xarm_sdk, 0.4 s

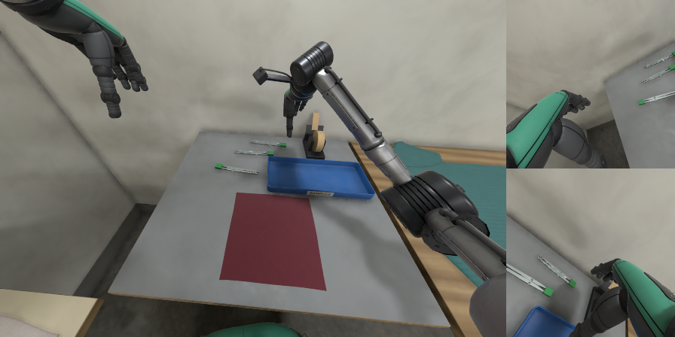R 654 -192 161, 4 -7 -100, 98 -20 6, 96, tips 15 -12 123, 21 106 124, 4 106 125, -13 107 122, -28 104 102. L 511 169 308, 0 0 -100, -100 0 0, 96, tips 15 12 123, 21 -106 124, 4 -106 125, -13 -107 122, -28 -104 102. Base. Camera 177 -11 430, 71 -11 -69, -12 -99 3
right.set_servo_cartesian([654.0, -192.1, 161.4, 176.8, 3.2, 78.3])
right.set_gripper_position(850)
right.move_thumb(15.0, -12.1, 123.0)
right.move_index(21.1, 105.7, 124.2)
right.move_middle(4.0, 106.4, 125.3)
right.move_ring(-12.5, 106.7, 121.6)
right.move_little(-28.1, 104.4, 102.2)
left.set_servo_cartesian([511.2, 168.7, 308.2, 180.0, 0.0, -90.0])
left.set_gripper_position(850)
left.move_thumb(15.1, 12.0, 123.1)
left.move_index(21.1, -105.7, 124.2)
left.move_middle(4.0, -106.2, 125.3)
left.move_ring(-12.5, -106.9, 121.5)
left.move_little(-28.1, -104.4, 102.2)
base.move(0.0, 0.0, 0.0)

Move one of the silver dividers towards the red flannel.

right.set_servo_cartesian([651.2, -186.3, 160.8, 179.1, -0.6, 76.2])
right.move_thumb(14.9, -12.0, 123.1)
right.move_index(21.1, 105.6, 124.3)
right.move_middle(3.9, 106.3, 125.3)
right.move_ring(-12.6, 106.7, 121.6)
right.move_little(-28.2, 104.3, 102.2)
left.set_servo_cartesian([511.0, 168.6, 308.0, 180.0, 0.0, -90.0])
